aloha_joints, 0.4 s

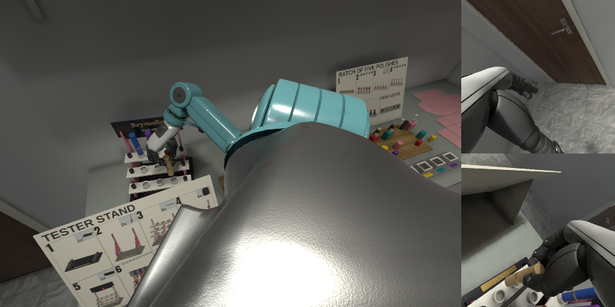R joints 6 26 27 96 59 -97 -68, 378 -411 219, 4 -1 -100, 60 80 2, 11, tips 15 32 124, 22 58 125, 4 59 125. L joints 75 43 -36 119 61 -115 51, 443 235 552, 0 0 -100, -100 0 0, 96, tips 15 12 123, 21 -106 124, 4 -106 125. Torso joints 497. Base. Head -71 50. Camera 47 -73 750, 21 -61 -76, -95 -32 0
[1.302, 0.755, -0.621, 2.080, 1.067, -2.010, 0.891, 1.00, 0.015, 0.012, 0.123, 0.021, -0.106, 0.124, 0.004, -0.106, 0.125, 0.103, 0.460, 0.476, 1.677, 1.027, -1.689, -1.181, 0.12, 0.015, 0.032, 0.124, 0.022, 0.058, 0.125, 0.004, 0.059, 0.125, 0.497, 0.000, 0.000, 0.000, -1.240, 0.864]

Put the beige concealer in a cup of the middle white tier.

[1.301, 0.755, -0.620, 2.082, 1.068, -2.010, 0.893, 1.00, 0.015, 0.012, 0.123, 0.021, -0.106, 0.124, 0.004, -0.106, 0.125, 0.431, 0.526, 0.303, 1.203, 0.996, -1.633, -1.407, 0.00, 0.016, 0.047, 0.120, 0.021, 0.048, 0.121, 0.004, 0.054, 0.123, 0.497, 0.000, 0.000, 0.000, -1.240, 0.864]
